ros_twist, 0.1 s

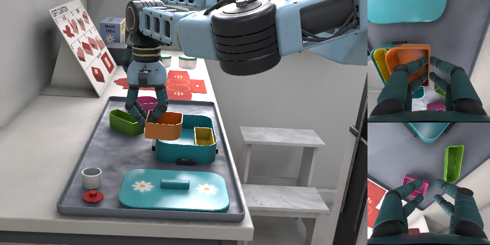R 503 -189 127, 3 3 -100, 73 69 4, 22, tips 19 -19 130, 19 19 131, -19 19 131, -19 -19 131. L 475 40 94, -5 0 -100, 100 -6 -5, 0, tips 19 7 130, 19 -6 131, -19 -6 131, -19 7 131. Base. Camera 447 908 422, -6 -93 -36, -100 4 6

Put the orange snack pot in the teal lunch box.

right_twist: {linear: {x: 0.000, y: 0.000, z: 0.000}, angular: {x: 0.00, y: 0.00, z: 0.00}}
right_gripper: {position: 0.022}
right_thumb: {thumb_x: 0.000, thumb_y: 0.000, thumb_z: 0.000}
right_index: {index_x: 0.000, index_y: 0.000, index_z: 0.000}
right_middle: {middle_x: 0.000, middle_y: 0.000, middle_z: 0.000}
right_ring: {ring_x: 0.000, ring_y: 0.000, ring_z: 0.000}
left_twist: {linear: {x: -0.031, y: -0.024, z: -0.004}, angular: {x: -0.02, y: -0.02, z: -0.64}}
left_gripper: {position: 0.000}
left_thumb: {thumb_x: 0.000, thumb_y: 0.000, thumb_z: 0.000}
left_index: {index_x: 0.000, index_y: 0.000, index_z: 0.000}
left_middle: {middle_x: 0.000, middle_y: 0.000, middle_z: 0.000}
left_ring: {ring_x: 0.000, ring_y: 0.000, ring_z: 0.000}
cmd_vel: {linear: {x: 0.000, y: 0.000}, angular: {z: 0.00}}
